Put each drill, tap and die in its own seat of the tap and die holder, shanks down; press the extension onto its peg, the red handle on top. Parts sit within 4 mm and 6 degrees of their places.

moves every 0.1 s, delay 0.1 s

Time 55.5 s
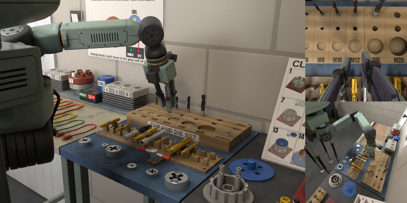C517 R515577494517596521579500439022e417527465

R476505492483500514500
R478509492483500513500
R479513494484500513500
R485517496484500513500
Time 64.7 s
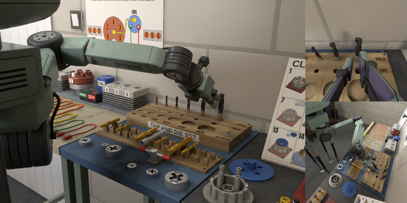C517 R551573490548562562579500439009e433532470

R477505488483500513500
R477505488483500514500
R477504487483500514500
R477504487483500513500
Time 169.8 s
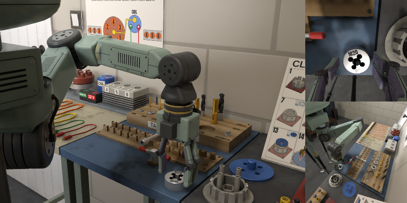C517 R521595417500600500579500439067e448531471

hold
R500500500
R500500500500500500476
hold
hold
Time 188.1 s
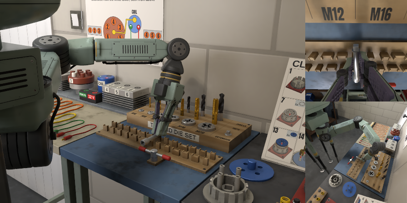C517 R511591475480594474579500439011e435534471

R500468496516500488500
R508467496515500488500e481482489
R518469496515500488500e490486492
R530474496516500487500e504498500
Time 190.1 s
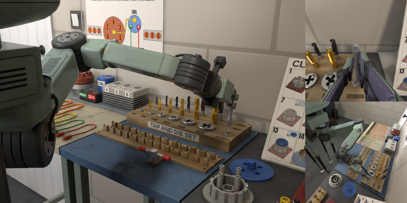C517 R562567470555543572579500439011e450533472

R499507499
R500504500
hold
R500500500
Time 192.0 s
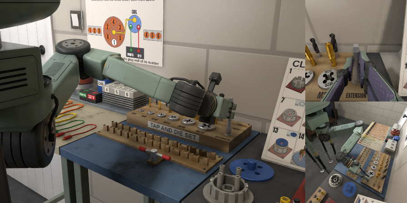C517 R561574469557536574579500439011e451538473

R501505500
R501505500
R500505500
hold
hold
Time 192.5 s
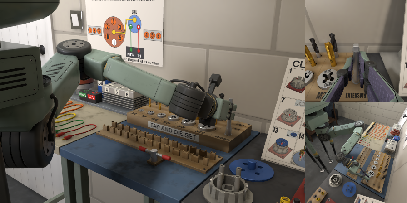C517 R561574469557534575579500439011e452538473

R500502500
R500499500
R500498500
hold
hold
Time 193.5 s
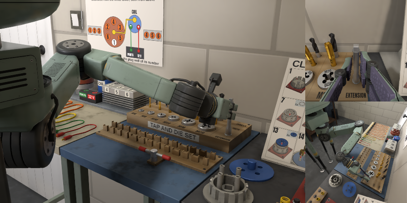C517 R561574469557535574579501439023e452538473

hold
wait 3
R499499499
R496498495e498495499
R492496490499499499500
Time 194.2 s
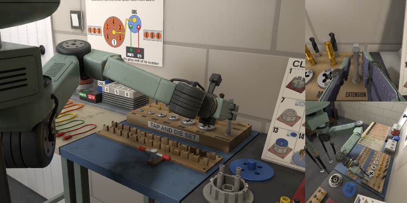C517 R561574469557536574579500439023e452538473

R488494487494495499500
R485494486489490499509
R484496486487486499500
R483498487486485499500e514494497
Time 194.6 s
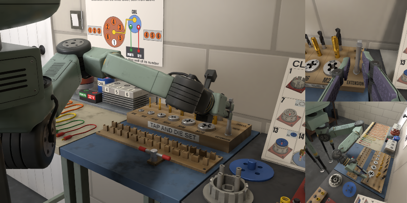C517 R555572463551542575584493447027e453537473

R481499488486485498500e509485495
R479499489486484498500e504480494
R479501491486485499500e501484495
R479501493486485499500e499491497
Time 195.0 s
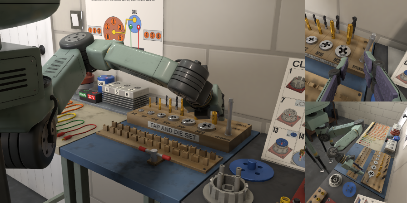C517 R547572458536556575593482468032e456533471

R479502493485485498500e495489497
R479503492485485498500e494491497
R479502493485484499500e492492498
R479502493485485499500e488489497
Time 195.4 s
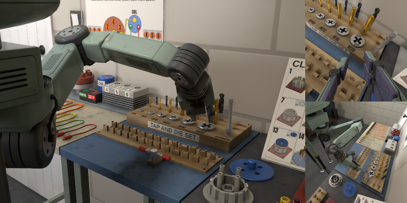C517 R538572455523570568597475493032e454529470

R478502493486485499500e487492498
R478502492486485499500e487501502
R479503493486485499500e486503502
R478502494485485498500e480494498
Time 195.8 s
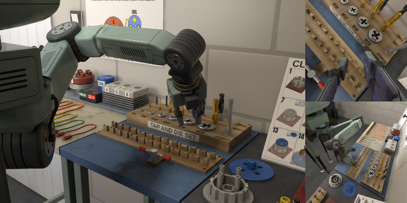C517 R529573452511582555595475519032e449526469

R478501494485485498500e478495498
R479501493485485499500
R479504493485485499500
R479504493486485499500e476503500
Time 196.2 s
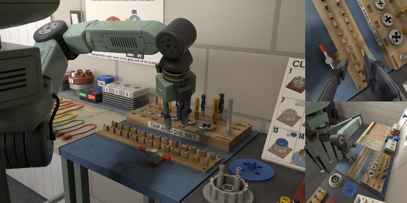C517 R520574449503592538587479544032e441526469

R479505493486486498500e471496495
R480506492486486498500
R482510493486486499500
R485514495486486499500
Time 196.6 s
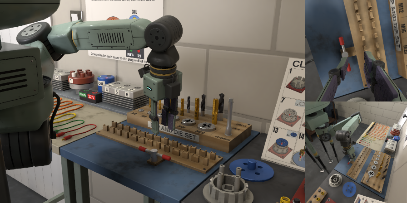C517 R512576446500598520575487564032e430527468

R489518496486486499500e479510499
R493518497488487499500e481501496
R497515498492492499500e489499496
R499510499
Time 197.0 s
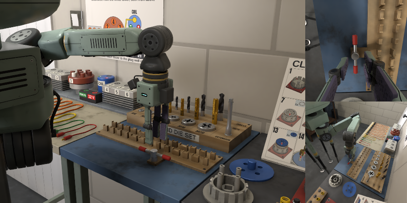C517 R508583444500600501561499579032e422531468

R500505500
R500502500500500500500
hold
hold
R500504500
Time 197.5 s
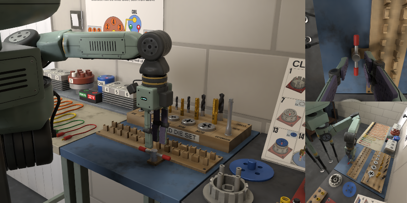C517 R508585444500600500561500579032e421532467

R500509500
R501512500
R501511500
R501511500
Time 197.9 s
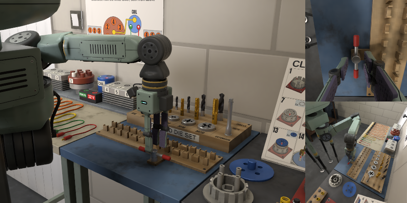C517 R508589444500600500561500579032e421533468

R500511501
R500509501
R500506500
R500504500
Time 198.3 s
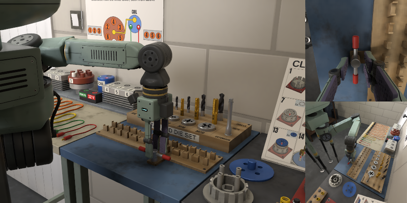C517 R508593444500600500561500579032e421535468

hold
R500500500
R500499500500500500468
hold
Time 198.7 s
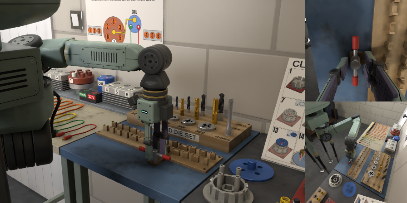C517 R508594444500600500561500579032e421535469

R500500500
hold
hold
hold
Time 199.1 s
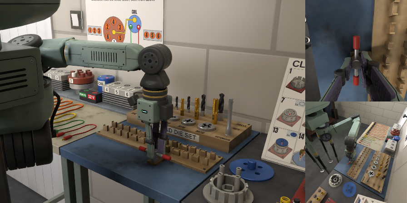C517 R508594444500600500561500579018e421535468

hold
hold
hold
hold
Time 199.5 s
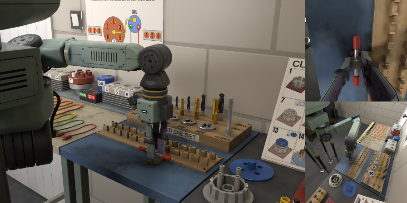C517 R508594444500600500561500579017e421535468

hold
R500496500
R500492501
R500485501
R501479501
R505474501e506491499
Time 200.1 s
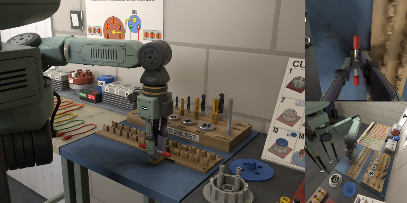C517 R508590444500600500561500579017e421533468

R510471502
R521470506
R530471509
R536473511
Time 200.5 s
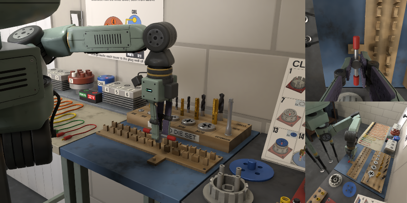C517 R512579445500600500561500579017e425528468

R537474511
R537474512
R537474513e536490497
R538474513e537492496
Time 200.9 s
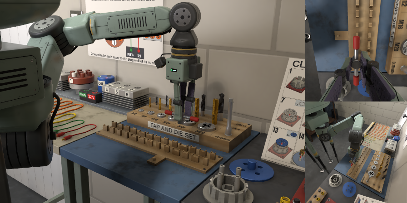C517 R528567450500600499561501579017e440522467

R539474512
R539474512
R537475514
R535480519
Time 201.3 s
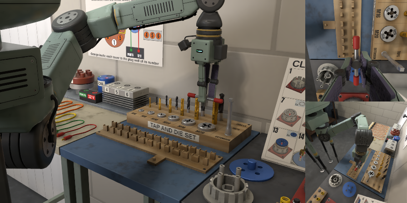C517 R543557456500600499561501579017e457518465

R533486522
R528493524
R523497524
R517504522
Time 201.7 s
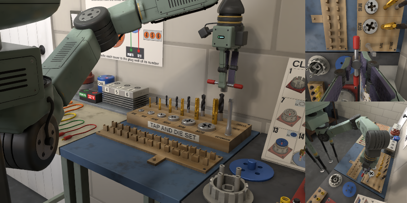C517 R557550464500600499561501579017e471517461

R514508518
R509513512
R504513506
R501511503
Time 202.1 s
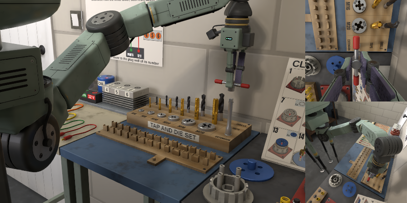C517 R563554472500600500561500579017e478520460

R500508502
hold
R500501500
hold
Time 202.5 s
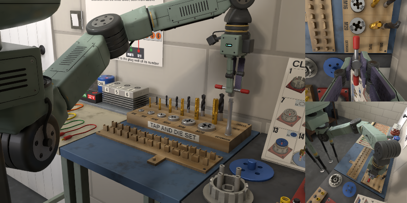C517 R563556472500600500561500579017e477521461

hold
R501502499
R501504499
R501505500
R500505501
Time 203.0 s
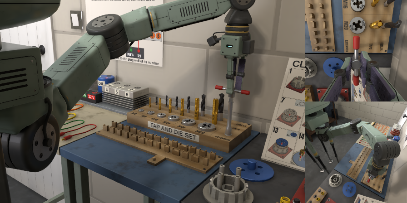C517 R564558472500600500561500579017e477521461

R500506500
R500506500
hold
hold
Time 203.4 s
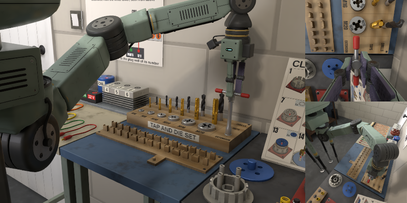C517 R564560472500600500561500579017e477522461

hold
R500502500
R500505500
R500505500
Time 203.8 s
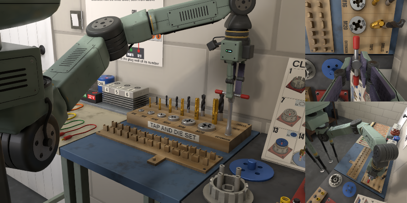C517 R564560472500600500561500579017e477522462

R501505500
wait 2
R501502500
R501499500
R501498500
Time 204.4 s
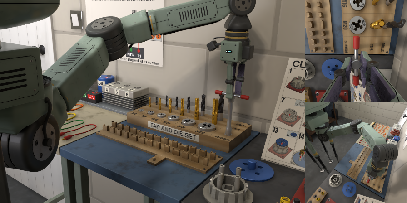C517 R564561472500600500561500579017e477523462

hold
hold
R501500500
R501501500500500500516
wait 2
